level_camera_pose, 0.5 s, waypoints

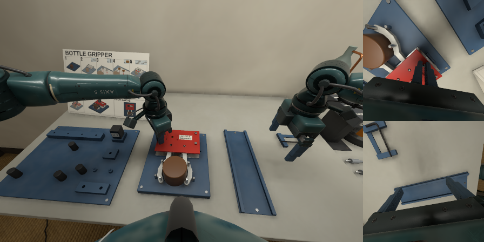R 311 343 287, 0 100 0, -9 0 -100, 110. L -77 389 335, 0 100 0, -51 0 86, 8. Base. Head 0 42. Camera 1279, 0 67 74, 100 0 0
R578586322500600500491500400110 L481597334500600500449500586008 B500500500 E500500

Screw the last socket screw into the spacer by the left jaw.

L481597334500600500562500578000 E499500
